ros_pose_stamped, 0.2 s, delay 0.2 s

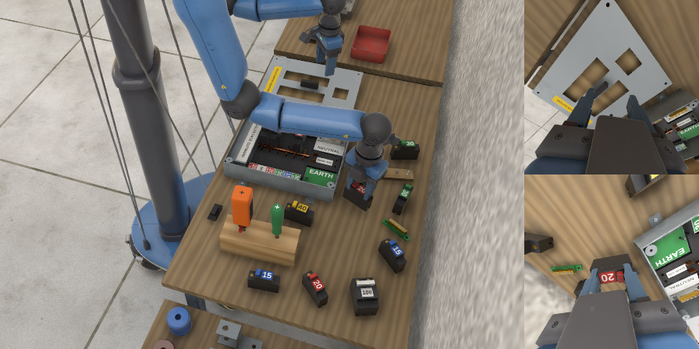R 476 -347 85, 0 0 -100, -72 70 0, 43. L 436 117 123, 0 0 -100, 29 -96 0, 60. Base. Camera 189 -1118 1102, 2 63 -78, 100 -4 0
right_pose: {position: {x: 0.4758, y: -0.3474, z: 0.0845}, orientation: {x: -0.388, y: 0.921, z: -0.001, w: 0.001}}
right_gripper: {position: 0.0431}
left_pose: {position: {x: 0.4357, y: 0.1167, z: 0.1232}, orientation: {x: 0.989, y: 0.146, z: 0.000, w: 0.000}}
left_gripper: {position: 0.0601}
base: {forward: 0.0000, left: 0.0000, turn_left: 0.000}

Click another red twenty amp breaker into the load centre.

right_pose: {position: {x: 0.4459, y: -0.3235, z: 0.1457}, orientation: {x: -0.589, y: 0.808, z: 0.000, w: -0.001}}
right_gripper: {position: 0.0332}
left_pose: {position: {x: 0.4352, y: 0.1172, z: 0.1236}, orientation: {x: 0.989, y: 0.146, z: 0.000, w: 0.000}}
base: {forward: 0.0001, left: 0.0001, turn_left: 0.000}
